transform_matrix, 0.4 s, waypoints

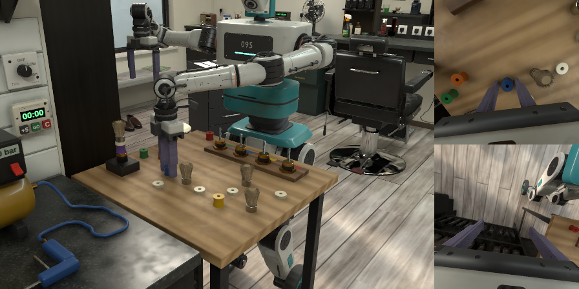R 256 -422 180, 0 0 -100, 0 100 0, 128. L 580 13 13, 0 0 -100, 34 94 0, 44. Base. Camera 1379 803 542, -74 -56 -37, -61 80 0
right matrix: -1.000 0.000 0.000 0.256 0.000 1.000 0.000 -0.422 0.000 0.000 -1.000 0.180; gripper: 0.128
left matrix: -0.940 0.343 -0.001 0.580 0.343 0.940 0.001 0.013 0.001 0.000 -1.000 0.013; gripper: 0.044
base: 0.000 0.000 0.000

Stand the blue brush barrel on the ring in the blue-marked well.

left matrix: -0.940 0.340 -0.001 0.581 0.340 0.940 0.000 0.013 0.001 0.000 -1.000 0.016; gripper: 0.000
